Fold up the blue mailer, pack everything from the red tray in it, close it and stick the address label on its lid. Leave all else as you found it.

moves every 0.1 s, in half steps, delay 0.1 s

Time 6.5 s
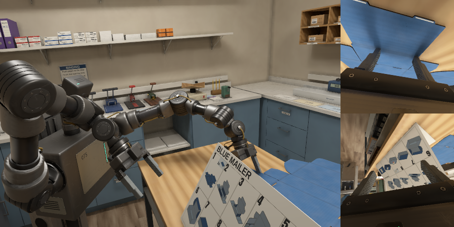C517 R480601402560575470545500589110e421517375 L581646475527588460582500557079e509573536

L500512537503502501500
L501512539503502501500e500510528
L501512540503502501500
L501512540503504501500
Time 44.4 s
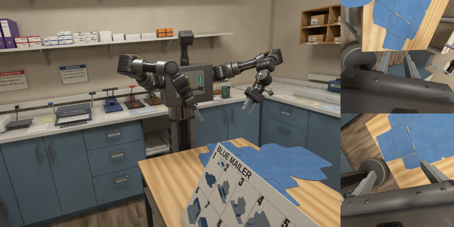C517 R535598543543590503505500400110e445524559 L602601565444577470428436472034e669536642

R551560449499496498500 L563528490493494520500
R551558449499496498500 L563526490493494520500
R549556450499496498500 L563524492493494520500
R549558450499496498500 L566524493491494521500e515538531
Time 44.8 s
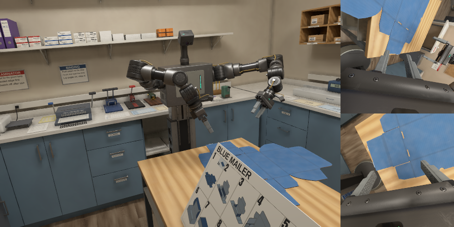C517 R545610533544590504508500400110e457531554 L614606563435567464439426472038e675546650

R548560448499496498500 L566526493491494521500
R549560446499496498500 L566528493493494520500
R551558445 L565528491494494522500
R551558445499496496500 L565528491493494520500
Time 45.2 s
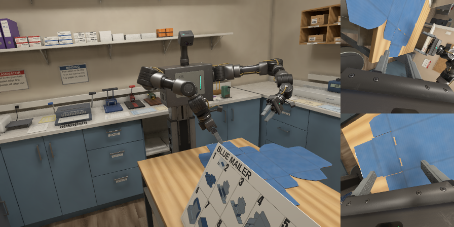C517 R554622523544589506512501401110e471541552 L627611562428556458451417474038e677553655

R550560447 L565526491493494520505
R550560447499496498500 L565522491491492521500
R547560451499496498500 L563522492493494520500
R542550459 L556520495494494517497
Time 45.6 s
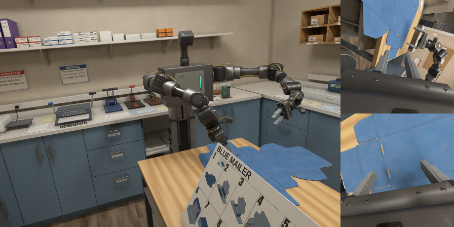C517 R564634513546589507514501401110e489553554 L640616560423543453464410477043e678562657

R531534470 L541514494496496512500
R517516482 L520508496
L504502499499500503507
L498498501498500501500
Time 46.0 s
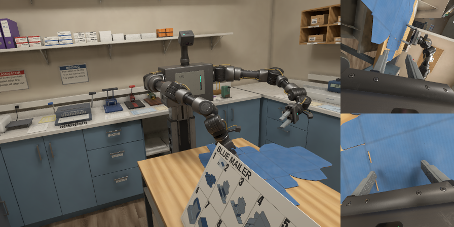C517 R571641507546589508516500401110e504564559 L649620559421535450473406478043e678568656

L498498501
hold
R502500499500498500500
R500500500
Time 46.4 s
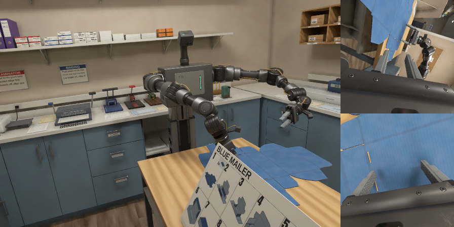C517 R570641507546588507515500401110e504564559 L648619559421534449473406479040e677569656

hold
hold
hold
hold
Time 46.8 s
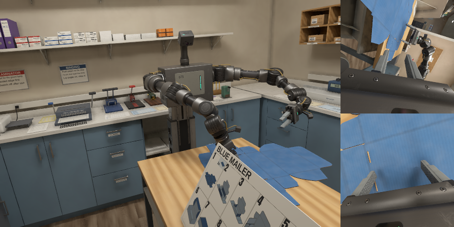C517 R570641507546588508516500401110e505565559 L648619559421534449473406479040e677569656

R500504500
R499508498
R499514498
R500516500
R498520501
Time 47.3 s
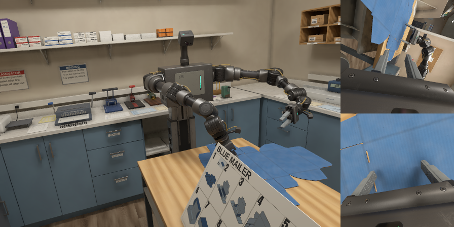C517 R570643506546588508516500401110e505566560 L648619559421534449473406479040e677569656

R498518501
R498516501
R501512502
R500512506500502500500
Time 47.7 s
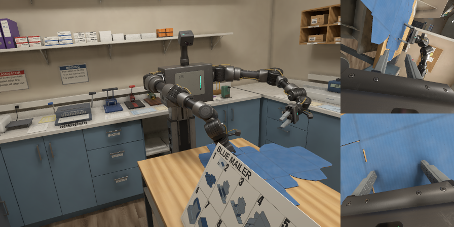C517 R570646506546588507516500401110e506569560 L648619559421534449473406479040e677569656

R500512515
R500512528500504500500
R501514539501504502500
R501512545501504502500
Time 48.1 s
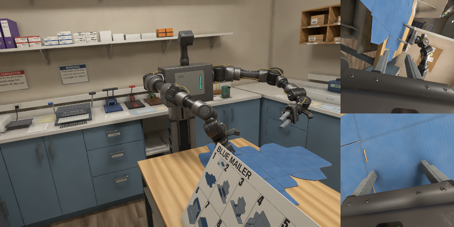C517 R570646508547588507514500401109e502566558 L648619559421534449473406479040e677569656

R503512544501504502500
R503512544500504500500
R502512542500504500500
R501512545500504500500
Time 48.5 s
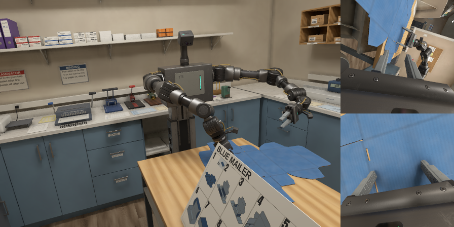C517 R570646515547588505511500401109e494562555 L648619559421534449473406479040e677569656

R504512546500504500500
R503512544501504502500
R505512543501506502500
R505512543501510502500
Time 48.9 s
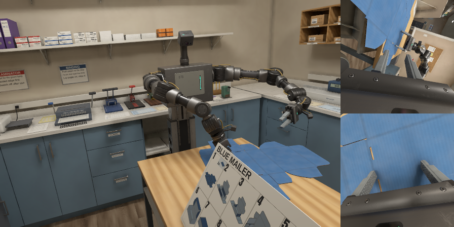C517 R570646523547588504508500400110e488561553 L648619559421534449473406479040e677569656

R506512543500514500500
R508512540500516500500
R509510537500516500500
R509512537501516502500
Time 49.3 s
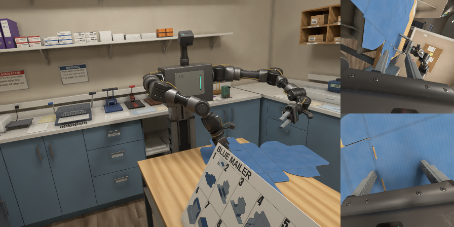C517 R571646529547588500499500400109e484560552 L648619559421534449473406479040e677569656

R509512537501518502500
R509512537501518502500
R509512537500520500500
R508512536500520500500
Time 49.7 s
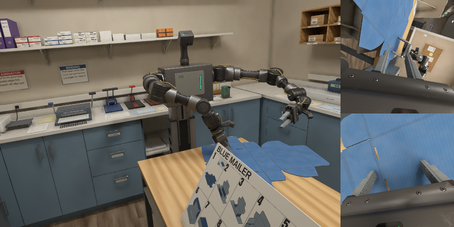C517 R572646536547588495489500401110e484560552 L648619559421534449473406479040e677569656

R506512536500520500500
R506512536501518502500
R508512536501516502500
R506512532501514502500
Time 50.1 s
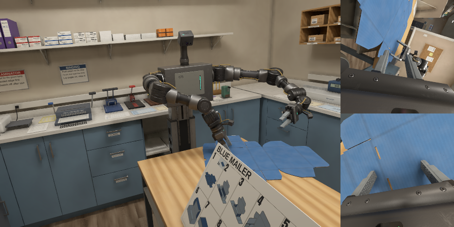C517 R573646542546588489476500403110e484561552 L648619559421534449473406479040e677569656

R508512525501512502500
R505512517
hold
hold
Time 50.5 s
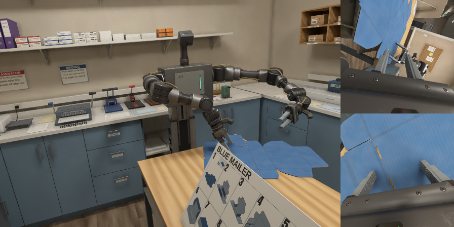C517 R574646546545588485469500405110e486562553 L648619559421534449473406479040e677569656

hold
hold
L491506504496494501500
L478512511495486504503
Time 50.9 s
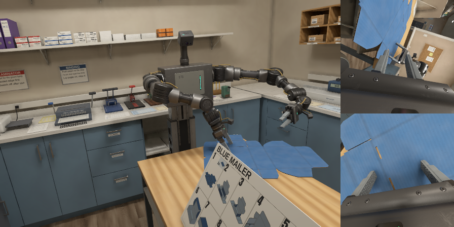C517 R574646546545588485469500405110e486561553 L648619559421534449473406479040e677569656

L463522521490478506500
L453524528487472510500
L448526532485468510495
L449526534483466511500e505530565
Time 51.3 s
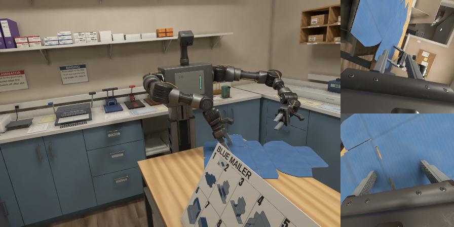C517 R574646546545588485469500405110e486561553 L640623563428527436480404482043e680574666

L451526533483466511500
L451528533486466512500
L448530532486466512500
L450530531483466511500
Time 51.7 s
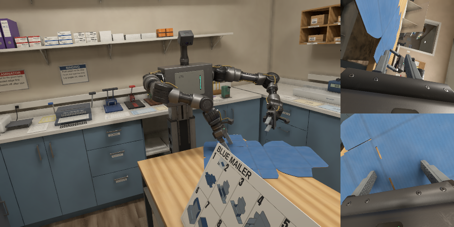C517 R574646546545588485469500405110e486561553 L630628569444515419490401489038e680580677

L453532528483466511500
L459538521485468510494
L463554504490476508500
L468568489493488505492
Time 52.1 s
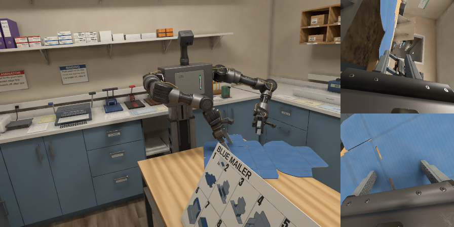C517 R574646546545588485469500405110e486561553 L622635574462502408499400498038e676592679

L477566479
L485552478
L494530485500498500500
hold
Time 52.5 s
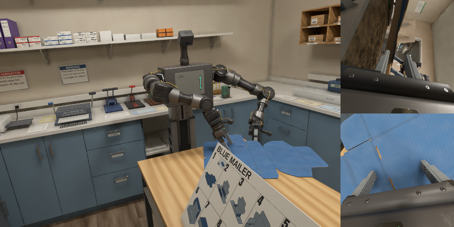C517 R574646546545588485469500405110e486561553 L617646571465500406500400500037e670604673

hold
L500500500
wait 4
L499500492e500496489
L496500484
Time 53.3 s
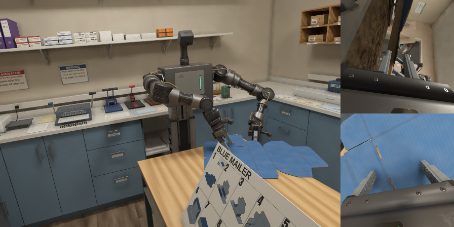C517 R574646546545588485469500405110e486561553 L617647571466500406500400500030e670606672

L491500473
L489502468
L488502464
L488502464
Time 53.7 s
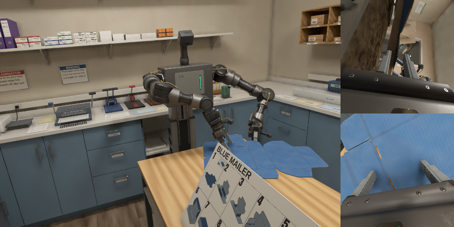C517 R574646546545588485469500405110e486561553 L616647566466500406500400500030e668606669

L490500470
L491500478
hold
hold
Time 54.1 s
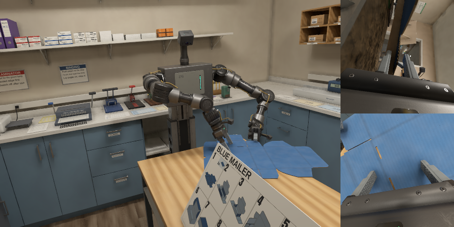C517 R574646546545588485469500405110e486561553 L613647561466500406500400500030e666608664

L502500499
L502500499500500500470
hold
hold
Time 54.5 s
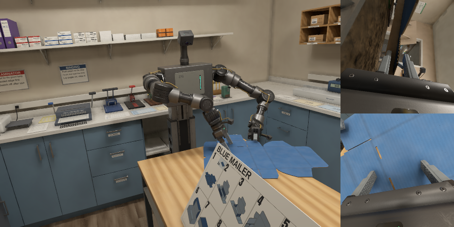C517 R574646546545588485469500405110e486561553 L613647560466500406500400500022e666608664

hold
hold
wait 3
R501498502
R501482502
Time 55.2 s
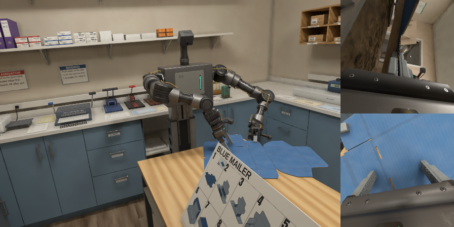C517 R574646546545588485469500405110e486561553 L613647560466500406500400500002e666608664

R501468502
R500460500
R495472498503506501500 L502500499500502500500
R490486491504512500495 L504500499500504500500
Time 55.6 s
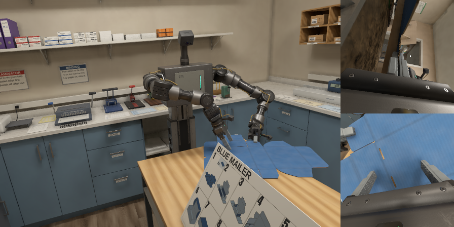C517 R574640547544588485469500405110e486558553 L613647560465500406500400500002e666608664

R481494486509520501500 L510500498500508500500
R475494480512526502491 L512502497502510499500
R470492480514530503500 L512502497502512499500
R470490480514532503497 L512502497500512500500
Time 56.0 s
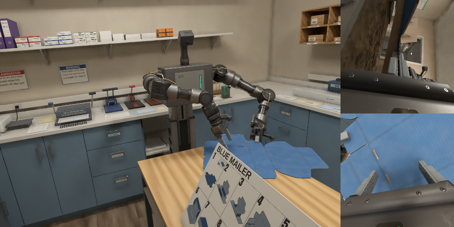C517 R571638544541590485455506411101e484557552 L615647559460500408500400500002e667606664

R470492480514532503500 L512500497500510500500
R470492480512530504496 L512500497500510500500
R470492480514530503500 L511500496500510500500
R470492480514530503497 L510500494500512500500
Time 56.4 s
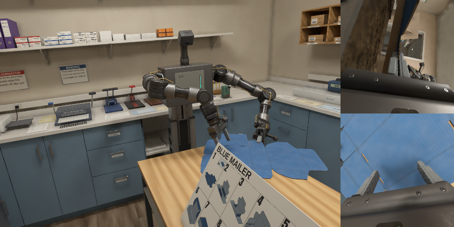C517 R565637540536592485438512423094e481556552 L617647559453500412500400500002e668605663

R468492479514532503500 L509502494500512500500
R468492480514530503496 L510502494500512500500
R471492482514530503500 L510502494500510500500
R471492482513530506497 L510502494501510497500
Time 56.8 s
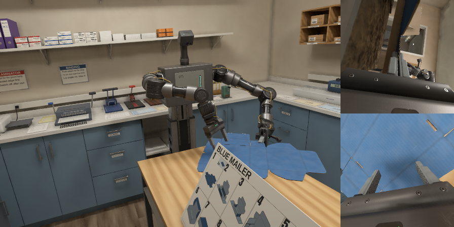C517 R559635536532594487423518439087e478555551 L619647558446499416501400500002e668604662

R471492482513530506500 L509502494501510497500
R470492480514530503497 L509502494500510500500
R470494480514532503500 L507502495500512500500
R470494480514532503496 L506502493500512500500
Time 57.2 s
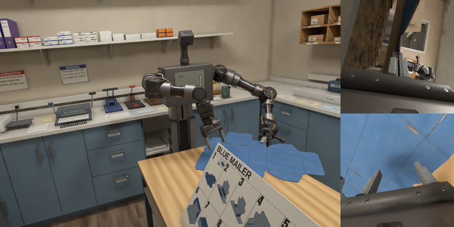C517 R553633532527596490412521458081e476554551 L621647557440499420501400500002e668603660

R471494482514530503500 L508502493501510497500
R473492481514530503496 L510502492501510497500
R473492481514530503500 L510500492501510497500
R473492481512532504497e494488500 L508500493500510500500
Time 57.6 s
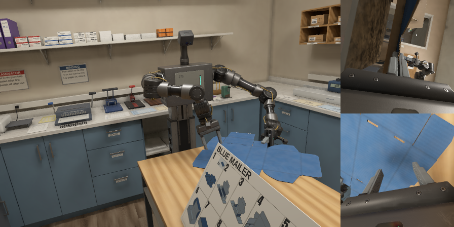C517 R548632528524597494405522479073e475554551 L622647555434500425500400500002e668603657

R471492482512530504500 L506500493500510500500
R471490482514530503497e496476501 L508500493500512500500
R473490481514530503500 L507500491500512500500
R473492481514532503496 L505500491500510500500
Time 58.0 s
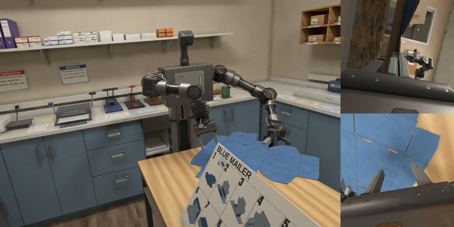C517 R542630525521598498402521502067e473552551 L624647554428500430500400500002e666603654

R473492481514532503500e498488501 L503500490500510500500
R473490481514530503497 L503500492501510497500
R472488479512530504500e501482502 L503500490501512497500
R471492482512530504496 L505500491500512500500
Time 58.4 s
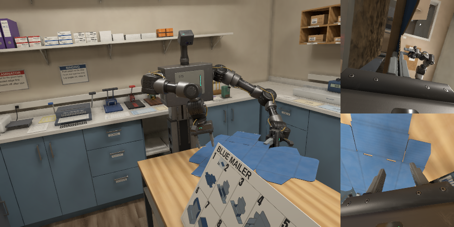C517 R537629521519598503404518524060e473549551 L625647552424500435500400500002e664604651

R471490482514530503500e501488502 L503500492500512500500
R472492483514530503497 L501502493500510500500
R474490483514530503500e503484503 L501502491500510500500
R473492481514532503496 L498502490500510500500
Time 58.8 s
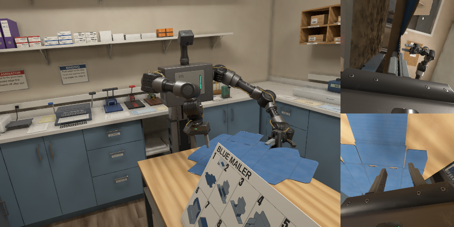C517 R531627517518598508411513544053e473547551 L625647551419500442500400500002e661605646

R472492479514532503500e508486503 L500502489499510498500
R473492481514532503497 L500502489501512497500
R473490481512530504500 L502502488499512498500
R475490482512528504500e514494503 L503502490500510500500
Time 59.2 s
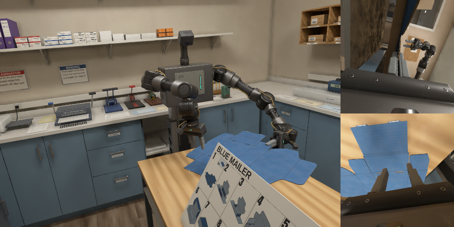C517 R526625513519597514423506563046e474545552 L625647549414500449500400500002e657607641

R479492485512524502500 L501502493500508500500
R485492491509518501500 L502502495
R491496495504510500500
R497498497501504502503
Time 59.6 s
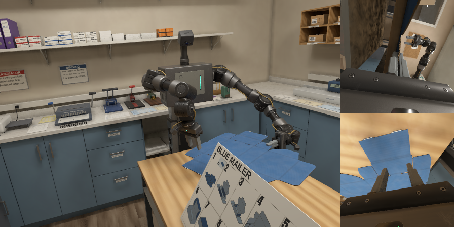C517 R522623511520596517433501574046e476544552 L626647548412499453501400500002e653609636

hold
R500500500500500500497
hold
hold
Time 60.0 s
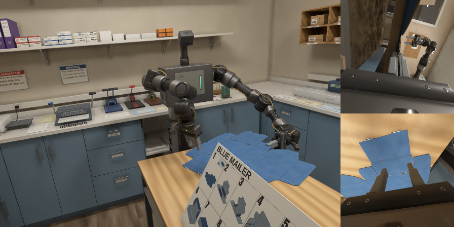C517 R522623511520596517434500575045e477544552 L626647548412499453501400500002e653609636

hold
hold
L500498500496500495500
L500496500492500490500
L500492500485500484500
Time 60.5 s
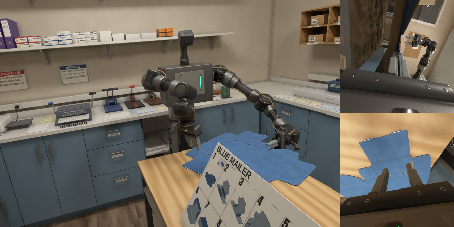C517 R522623511520596517433500575044e477545552 L626647548412500453499400502002e653609636

L500488500479500480500
L498486501476500477500
L498486501476502477500
L499486503476502477500
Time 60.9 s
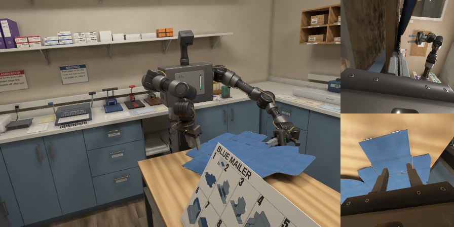C517 R522623511520596517433500575044e477545552 L625645548412505453487402514002e656605637

L497486503476502477500
L498486505476500477500
L496486506474500478500
L496488506473502476500e515462494
